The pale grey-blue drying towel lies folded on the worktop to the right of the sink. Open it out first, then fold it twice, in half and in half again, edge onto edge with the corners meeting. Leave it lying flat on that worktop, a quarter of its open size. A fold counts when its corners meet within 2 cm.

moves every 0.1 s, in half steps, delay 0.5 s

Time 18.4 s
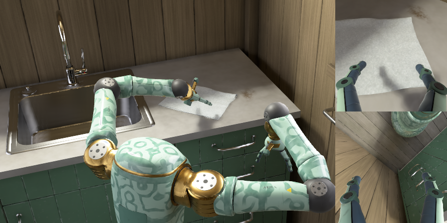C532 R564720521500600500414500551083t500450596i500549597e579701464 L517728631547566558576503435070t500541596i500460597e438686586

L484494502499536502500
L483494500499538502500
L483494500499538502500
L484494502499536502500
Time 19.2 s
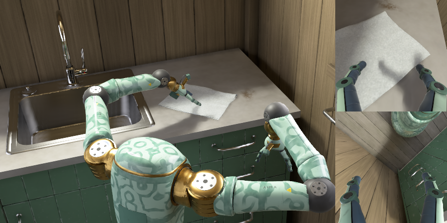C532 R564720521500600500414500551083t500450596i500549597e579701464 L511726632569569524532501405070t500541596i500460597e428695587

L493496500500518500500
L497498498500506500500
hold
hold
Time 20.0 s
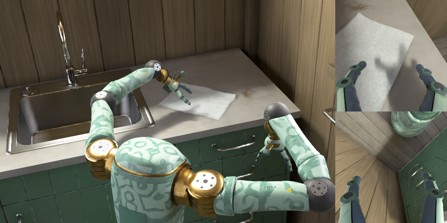C532 R564720521500600500414500551083t500450596i500549597e579701464 L507724633571570493490500401070t500541596i500460597e433700589

L498500499
hold
hold
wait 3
L500500500t500501500i500498500e512516503
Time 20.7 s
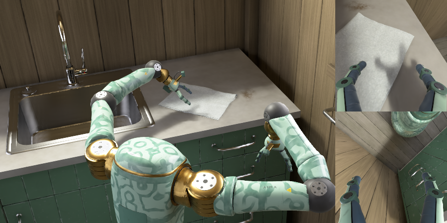C532 R564720521500600500414500551083t500450596i500549597e579701464 L507724633571570493490500401070t500541596i500460597e434701589

L508510517500494493500t500507500i500493500
L515522535500488486500
L518524541501486481500
L519526544501486481500
L519526544500486483500
L517524538500488483500
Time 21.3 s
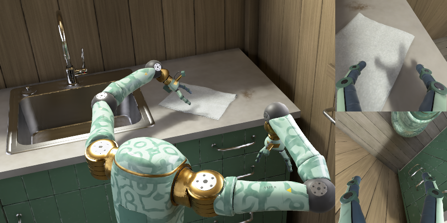C532 R564721521500600500414500551083t500450596i500549597e579701464 L507725634572569493490500400072t500542596i500459597e434702589

L510524521501492488500
L501524506
L498522499
L498520496500498500500
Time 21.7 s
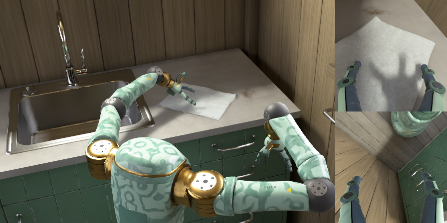C532 R564720521500600500414500551083t500450596i500549597e579702464 L511730644581559501501500400083t500548596i500453597e441708590

L499510494500484500500
L500502490499470502500
L499502487499464502500
L502502489500462500500
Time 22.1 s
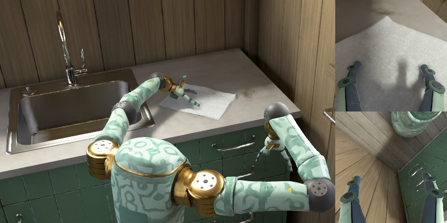C532 R564720521500600500414500551083t500450596i500549597e579702464 L514736648584554505505500400083t500548596i500453597e450712589

L504502491500462500500t500499501i500501500
L505502489500462500500
L502502489500462500500t500498501e497442498
L502502489500462500500e514430497
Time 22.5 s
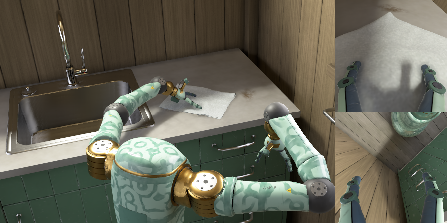C532 R564720521500600500414500551083t500450596i500549597e579701464 L514737648582554517520500402083t500548596i500452597e442713589

L503504492500464500500i500501500e523440494
L503504492500466500500t500498500
L503504492499464502500t500498500
L503502495500462500500
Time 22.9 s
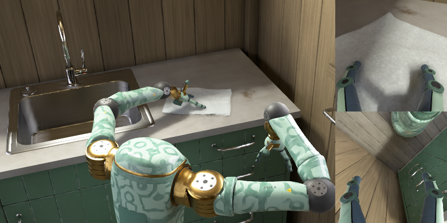C532 R564720521500600500414500551083t500450596i500549597e579701464 L515737647573554541549500413083t500549596i500452597e435704589

L503502495500462500500
L503502495500462500500
L502502497502460501500i500501501
L502502497502460501500e539498500
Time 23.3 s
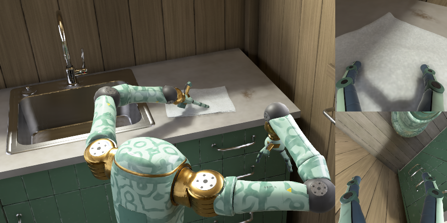C532 R564721521500600500414500551083t500450596i500549597e579701464 L516738646563554556567500426083t500548596i500453596e437696588

L501502496500462500500
L502502497500462500500t500498501
L502502497500460500500
L501502498500460500500t500499501
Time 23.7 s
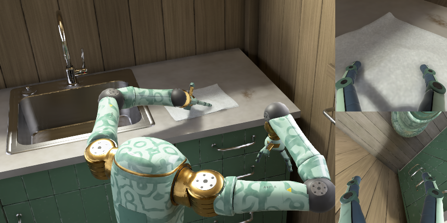C532 R564720521500600500414500551083t500450596i500549597e579701464 L517738645542554573586500450083t500547596i500453596e442699589

L500502500500462500500
L500502500500462500500
L499502497500460500500
L499502497500460500500
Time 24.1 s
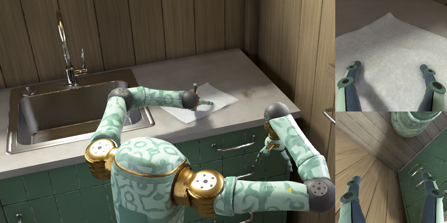C532 R564720521500600500414500551083t500450596i500549597e579701464 L517738645524554581596500472083t500547596i500452597e448698588

L498502499500462500500
L498502499500462500500
L497502501500462500500
L497500501498462499500i500501500
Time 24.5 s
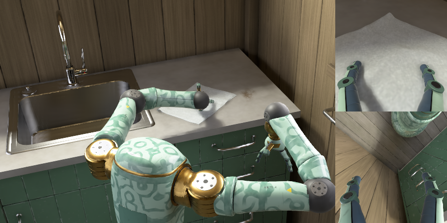C532 R564720521500600500414500551083t500450596i500549597e579701464 L518737645501554584600500499083t500548597i500453597e458699587

L497486498498474499500
L496468495
L497462486498508499500
L497472472496522499500t500501500i500499500
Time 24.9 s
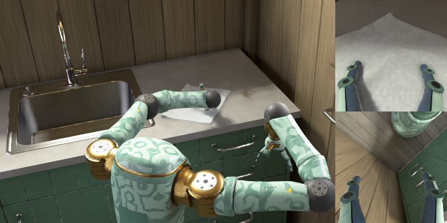C532 R564721521500600500414500551083t500450596i500549597e579701464 L518737645478553581596500527083t500548597i500453597e470702583

L497478464494530501500
L500482461493532500500
L501484462493532500500
L500484464494532498500
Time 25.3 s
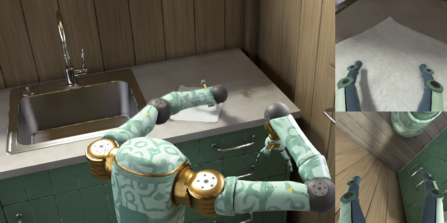C532 R564721521500600500414500551083t500450596i500549597e579701464 L518734645467554577592500540082t500547597i500454597e479704578

L501484462494532498500
L501482462493532500500
L503482463493534500500
L500484464493534500500
